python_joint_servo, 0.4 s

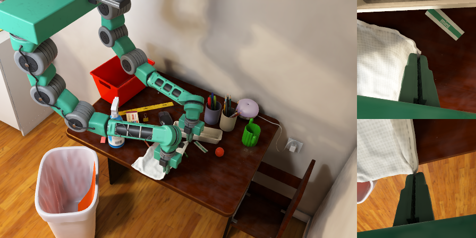R joints -16 7 27 63 139 120 64, 499 -96 816, 0 0 -100, 100 1 0, 2. L joints -13 -4 50 46 143 113 66, 497 124 816, 1 1 -100, 100 1 1, 2. Torso joints 423. Base. Camera 963 -1022 2184, -30 64 -70, 87 49 7
right.servo_j([-0.272, 0.117, 0.470, 1.104, 2.434, 2.086, 1.123])
right.gripper.move(0.002)
left.servo_j([-0.226, -0.076, 0.881, 0.811, 2.487, 1.971, 1.156])
left.gripper.move(0.002)
torso.move(0.423)
base.move(0.000, 0.000, 0.000)

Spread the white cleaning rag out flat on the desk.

right.servo_j([-0.249, 0.383, 0.347, 0.747, 2.590, 1.781, 1.255])
right.gripper.move(0.000)
left.servo_j([-0.200, 0.281, 0.534, 0.646, 2.599, 1.755, 1.236])
left.gripper.move(0.000)
torso.move(0.427)
